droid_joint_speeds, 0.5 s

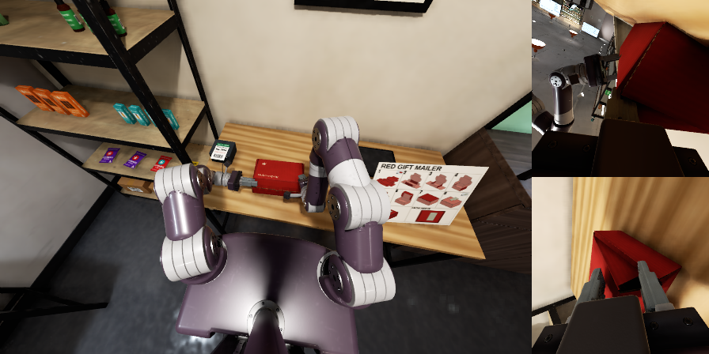R joints -15 50 17 131 8 -68 73, 452 -113 112, 76 7 -65, -57 -39 -72, 48. L joints 22 68 67 16 -109 -101 -136, 430 113 95, -1 -100 0, 96 -1 -28, 2. Torso joints 768. Base. Camera 12 9 830, 53 7 -85, 12 -99 0

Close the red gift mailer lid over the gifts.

[0.00, -0.04, 0.10, -0.07, 0.00, 0.01, 0.00, 0.49, 0.03, 0.03, -0.03, -0.01, -0.02, -0.03, 0.00, 0.82, -0.001, 0.000, 0.000, 0.000]
